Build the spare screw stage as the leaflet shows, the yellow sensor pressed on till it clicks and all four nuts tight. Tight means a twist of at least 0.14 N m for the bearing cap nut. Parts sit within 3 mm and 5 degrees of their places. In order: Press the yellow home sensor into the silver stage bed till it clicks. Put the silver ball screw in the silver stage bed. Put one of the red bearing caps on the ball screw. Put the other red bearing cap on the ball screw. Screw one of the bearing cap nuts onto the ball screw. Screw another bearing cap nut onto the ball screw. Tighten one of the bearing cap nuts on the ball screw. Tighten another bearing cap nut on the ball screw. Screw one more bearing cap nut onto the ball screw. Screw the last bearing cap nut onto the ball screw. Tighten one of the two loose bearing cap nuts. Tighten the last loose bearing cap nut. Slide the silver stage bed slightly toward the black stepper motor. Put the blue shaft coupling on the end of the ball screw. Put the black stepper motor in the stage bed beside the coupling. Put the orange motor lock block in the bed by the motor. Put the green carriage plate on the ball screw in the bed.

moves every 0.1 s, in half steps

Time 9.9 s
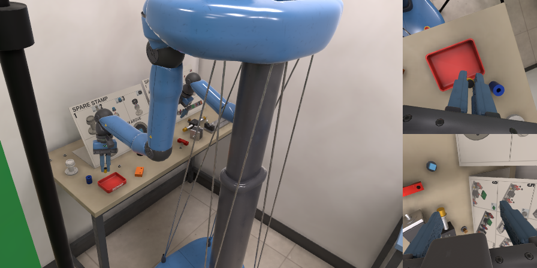C532 R474696613464588532426452547094e553663544 L410720511503595470408491462012e468663477

L600484571520426507500
L601484569519426503500
L601486572517426499500
L601486572514424496500
L601484572514424493500
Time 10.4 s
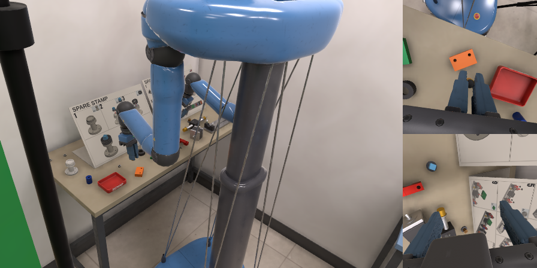C532 R474696613464588532426452547094e553663544 L434716528513599489449497414012e475663471

L601482572513424490500
L601482572512424486500
L600482571509426484500
L600482571507426480500
L600482571506428477500
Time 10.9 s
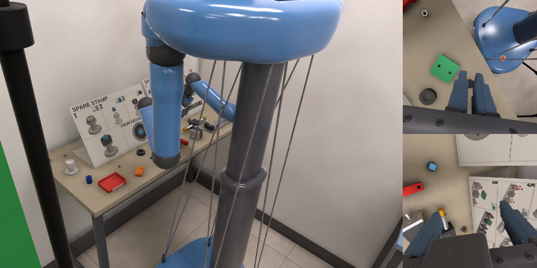C532 R474696613464588532426452547094e553663544 L464710549526596513524507403012e475663466

L598482570503430474500
L589482565502436473500
L568486549502452478500
L544492532502470486500
L521496515501484493500
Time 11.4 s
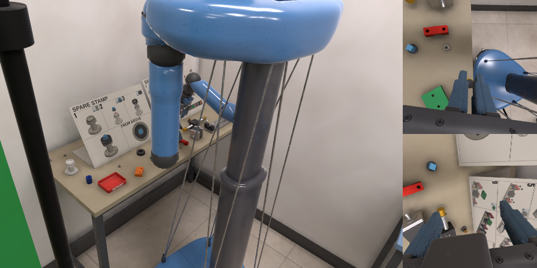C532 R474696613464588532426452547094e553663544 L482707561533591527562500422012e474663467

L506498505
hold
hold
B500498500
B501493502
B502485504
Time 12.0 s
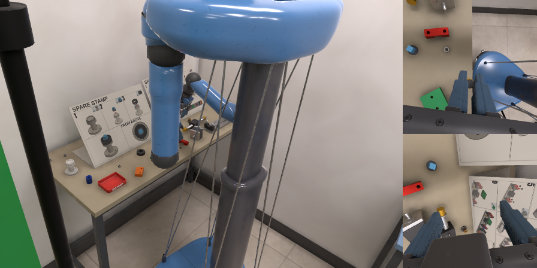C532 R474696614464588532426452547094e554663545 L483707562533590528564500423012e475663468

B504477505
B505469507
B506462509
B507456510
B508451511
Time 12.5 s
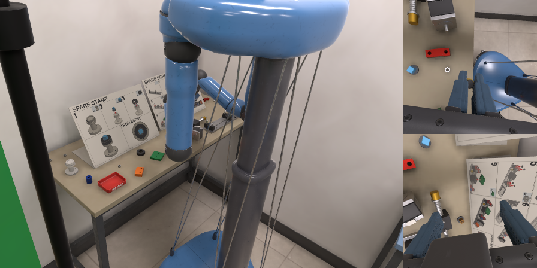C532 R483696626463588531424452545094e565663559 L494707575532590529567500425012e487663480

B508447513
B509443514
B510440514
B510438514
B510438515
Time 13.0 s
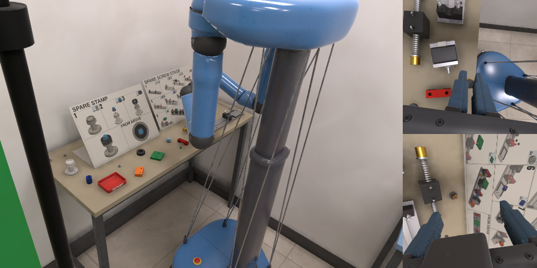C532 R497695648461588529422452541094e582663586 L510707598531590530570500429012e509663503

B510439515
B509440514
B509443513
B509446513
B508451512
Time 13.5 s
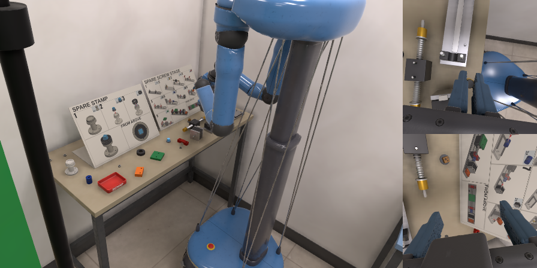C532 R509696672460588526420452537094e598663614 L526707622529590532574500433012e529663527

B506456510
B506462509
B505469508
B503477506
B502484503
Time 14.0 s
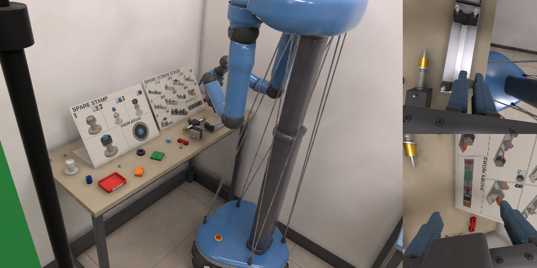C532 R516696686459588525419452534094e606663631 L534707637528590533576500435012e541663542

B501492502
hold
hold
hold
hold
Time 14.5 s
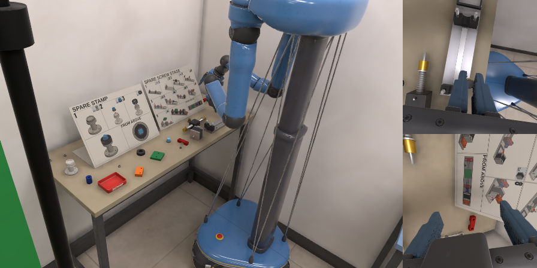C532 R517695687459588525419452533094e607663633 L535707638528590533577500436012e542663543

hold
L501504502
L501520502
L501540502
L503570503
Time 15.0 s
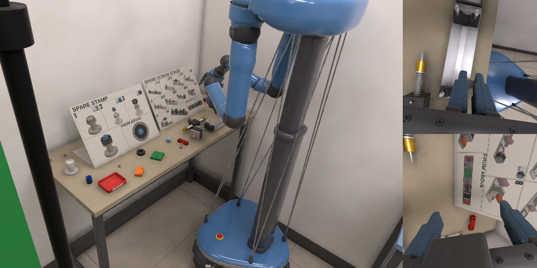C532 R517696688459588525419452534094e607663633 L535712639528590533576500436012e542663543

L503590503
L501570502
L501538502
L500514500
hold
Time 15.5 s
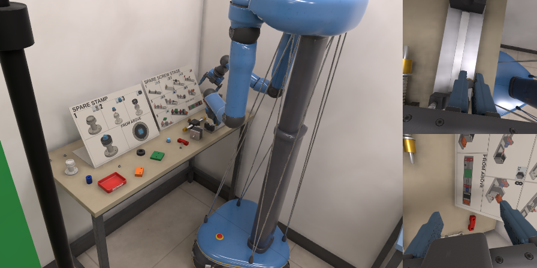C532 R517696688459588525419452534094e607663633 L535727639528590533576500436012e542663544

hold
L500500500
hold
L500502500502500499500
L499502498
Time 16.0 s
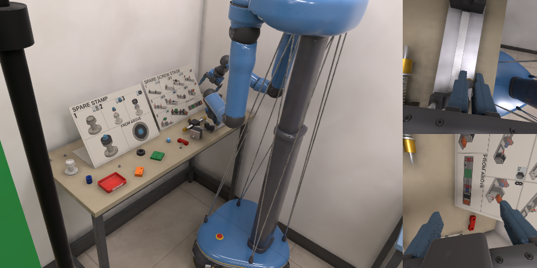C532 R517696687459588525419452534094e607663633 L535727639528590533577500436012e542663544

L499506498
L500508500
L500510500
L500510500
L500510500
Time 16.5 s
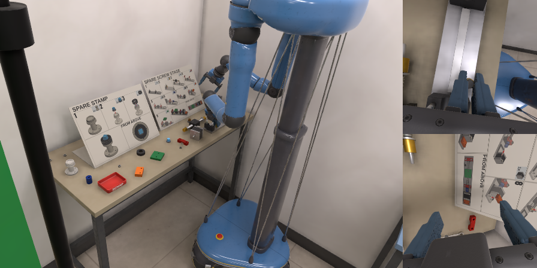C532 R517696687459588525419452534094e607663633 L535729639528590534576500436012e542663544

L500510500
L500510500
L502508499
L500506497
L500506497500500500500
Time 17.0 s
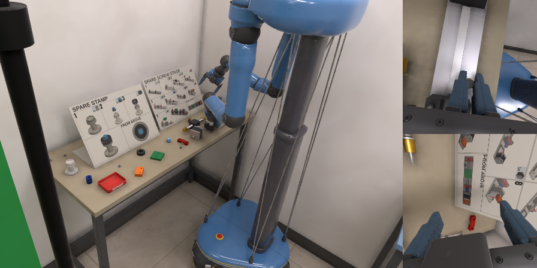C532 R517695687459588525419452534094e607663633 L535731639528590534577500436012e542663544

hold
L500500500
hold
L500500500
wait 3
L500504497
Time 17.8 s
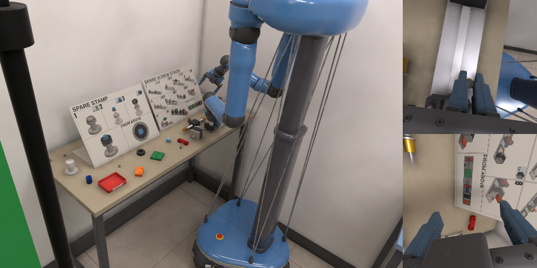C532 R517696687459588525419452534094e607663633 L535731639528590534577500436012e542663544

L500510497
L500514497
L500518497
L500522497
L499526498
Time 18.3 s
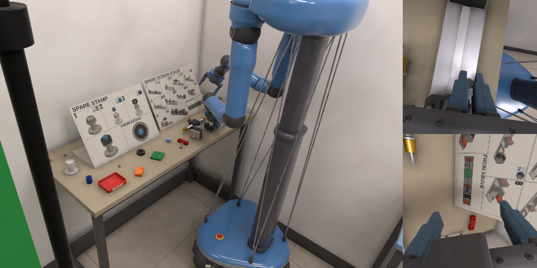C532 R517695687459588525419452533094e607663633 L535731639529589535577500436012e542663544

hold
hold
L499520498
L500514497
L500506497
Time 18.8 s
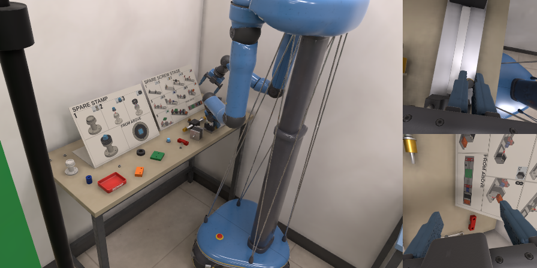C532 R517696687459588525419452534094e607663633 L535731639529589535577500436012e542663544

L500500497
L499498498
L499496498
hold
hold
